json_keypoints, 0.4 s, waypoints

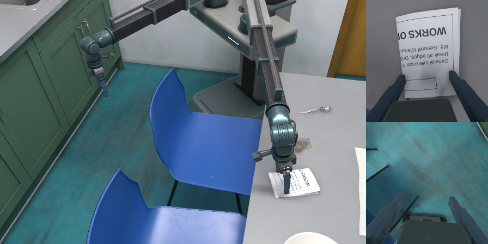R 813 31 741, 0 0 -100, 0 -100 0, 80. L 452 876 744, -12 5 -99, 40 92 0, 79. Camera 1038 1354 1756, -30 -64 -71, -87 49 -7
{"right": {"points": [813.2, 30.5, 861.4, 813.1, 80.5, 741.4, 813.1, -19.5, 741.4]}, "left": {"points": [467.0, 869.4, 863.0, 472.0, 921.4, 744.2, 432.7, 830.5, 744.0]}}

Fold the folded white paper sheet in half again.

{"right": {"points": [813.8, 32.1, 860.8, 813.7, 82.0, 740.8, 813.7, -18.0, 740.9]}, "left": {"points": [475.0, 866.5, 863.4, 472.2, 922.9, 746.2, 433.4, 830.7, 745.5]}}
